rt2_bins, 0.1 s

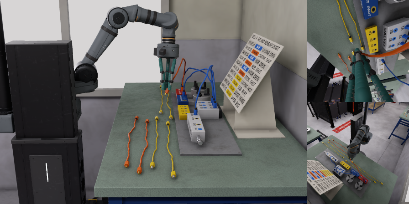R 171 -490 991, -19 5 -98, 39 -91 -12, 18. Base. Camera -1540 -414 1444, 96 -1 -29, -1 -100 -1

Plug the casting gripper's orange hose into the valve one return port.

0 129 120 130 117 123 121 255 128 128 128
